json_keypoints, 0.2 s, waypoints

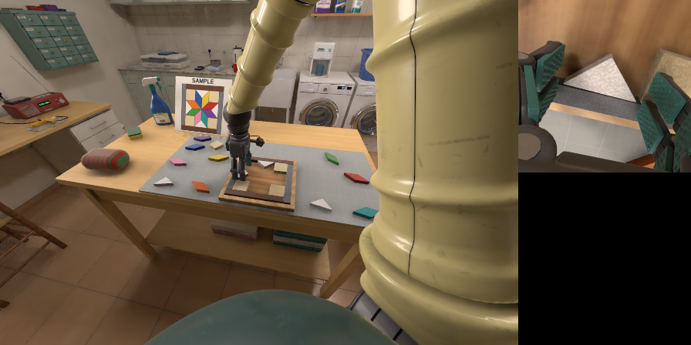R 640 -168 914, 1 0 -100, -83 56 -1, 80. Base. Head -22 41. Camera 128 -32 1361, 70 -28 -66, -38 -93 0
{"arm": {"points": [639.1, -167.8, 1034.4, 681.2, -196.4, 914.8, 598.7, -140.1, 914.0]}, "base": [0.0, 0.0, 0.000], "head": [-0.387, 0.720]}

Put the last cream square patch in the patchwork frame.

{"arm": {"points": [654.3, -166.7, 1056.0, 689.8, -188.9, 936.0, 620.0, -142.4, 936.0]}, "base": [0.7, 0.0, 0.000], "head": [-0.375, 0.720]}
